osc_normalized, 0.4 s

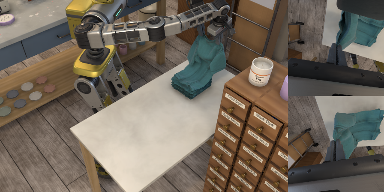R 586 56 271, 6 24 -97, -53 -81 -24, 3. L 496 115 267, 20 15 -97, -54 -81 -24, 3. Base. Camera 641 -1244 1139, -23 68 -70, 96 29 -2

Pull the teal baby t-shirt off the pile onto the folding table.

[-0.058, -0.076, 0.192, -0.018, 0.010, 0.011, 0.90, -0.054, -0.075, 0.204, -0.030, 0.017, -0.002, 1.00, 0.000, 0.000, 0.000]
